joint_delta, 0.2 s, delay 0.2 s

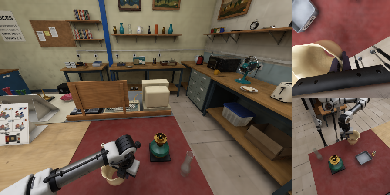R joints -81 90 91 146 -84 -93 -40, 527 58 933, 6 10 -99, -42 -90 -11, 9. Torso joints 679. Base. Camera 260 -10 1497, 87 -10 -49, -11 -99 0

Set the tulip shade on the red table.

R505474582494585522493497 T507 B500500500
